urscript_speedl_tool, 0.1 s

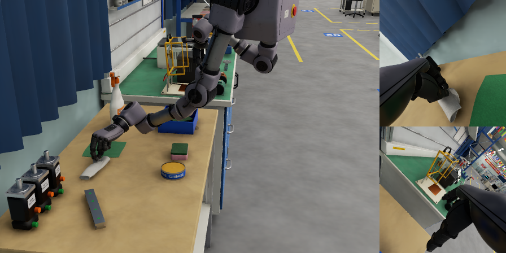R 45 503 2009, 5 100 7, -8 -7 99, 96, tips 15 -12 123, 26 105 124, 5 106 125, -16 106 122, -40 102 103. L -343 714 1416, -28 91 -29, 63 41 66, 0, tips 15 -39 125, 21 -53 125, 5 -51 126, -12 -42 57, -28 -40 52. Base. Camera 750, 1 38 92, 100 -1 0

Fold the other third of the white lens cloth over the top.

speedl(in_tool([0.000, 0.000, 0.000, 0.00, 0.00, 0.00]), a=5) # right
rq_move(0) # right
set_thumb([0.000, 0.000, 0.000]) # right
set_index([0.000, 0.000, 0.000]) # right
set_middle([0.000, 0.000, 0.000]) # right
set_ring([0.000, 0.000, 0.000]) # right
set_little([0.000, 0.000, 0.000]) # right
speedl(in_tool([0.000, 0.000, 0.000, 0.00, 0.00, 0.00]), a=5) # left
rq_move(206) # left
set_thumb([-0.008, 0.026, 0.005]) # left
set_index([0.001, -0.022, -0.002]) # left
set_middle([0.000, -0.022, 0.005]) # left
set_ring([0.001, 0.024, 0.025]) # left
set_little([0.011, 0.014, 0.034]) # left
set_base([0.000, 0.000, 0.00])
